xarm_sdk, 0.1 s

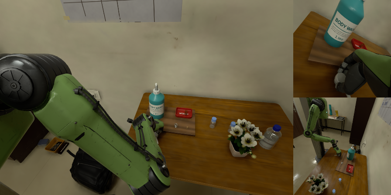R 346 -408 28, 0 0 -100, 75 -66 0, 24, tips 15 27 124, 24 65 125, 6 66 125, -10 40 59. Base. Camera -200 -377 729, 78 0 -62, -6 -100 -6
arm.set_servo_cartesian([346.5, -408.5, 27.7, -179.9, 0.0, 48.4])
arm.set_gripper_position(210)
arm.move_thumb(14.8, 26.8, 123.9)
arm.move_index(24.1, 65.0, 125.5)
arm.move_middle(6.3, 66.1, 124.5)
arm.move_ring(-9.8, 40.4, 59.0)
base.move(0.0, 0.0, 0.0)

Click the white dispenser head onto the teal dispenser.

arm.set_servo_cartesian([346.9, -409.5, 31.5, -179.9, -0.1, 47.9])
arm.set_gripper_position(77)
arm.move_thumb(16.7, 45.7, 118.2)
arm.move_index(22.3, 54.0, 122.4)
arm.move_middle(6.0, 57.6, 121.1)
arm.move_ring(-9.8, 41.4, 56.9)
